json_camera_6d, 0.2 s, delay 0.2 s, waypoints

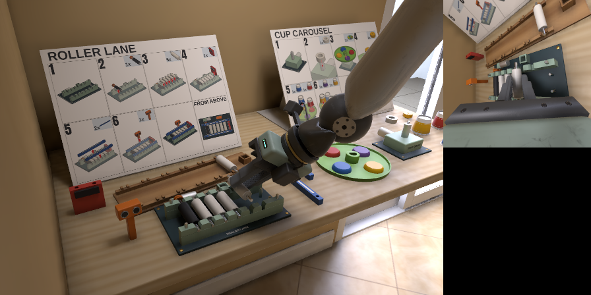R 37 66 648, -69 50 53, 72 34 61, 18. Base. Camera 425, 1 -88 -47
{"arm": {"position": [0.037, 0.066, 0.648], "rotation": [-0.120, -0.797, 0.593, 0.718, 0.343, 0.606], "gripper": 0.018}, "base": [0.000, 0.000, 0.000]}

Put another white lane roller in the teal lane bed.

{"arm": {"position": [0.039, 0.070, 0.648], "rotation": [-0.116, -0.793, 0.599, 0.712, 0.354, 0.606], "gripper": 0.009}, "base": [0.000, -0.001, 0.000]}
